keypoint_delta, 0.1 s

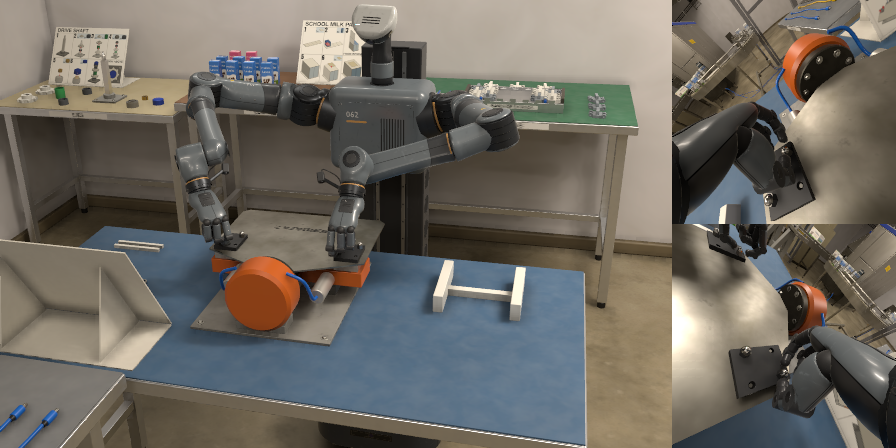R -321 869 1810, -1 100 2, 47 2 -88, 8, tips 17 29 108, 25 64 109, 6 44 75, -13 40 66. L -16 865 1729, -1 100 -1, 24 1 97, 8, tips 17 -29 108, 25 -64 109, 6 -43 75, -13 -40 67. Base. Camera 990, -1 41 91, 100 3 0

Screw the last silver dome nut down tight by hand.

R504499500487501495511501504t500499500i500500500m500500500r500500500 L500501501490499501513500500t500500500i500500500m500500500r500500500 B500500500
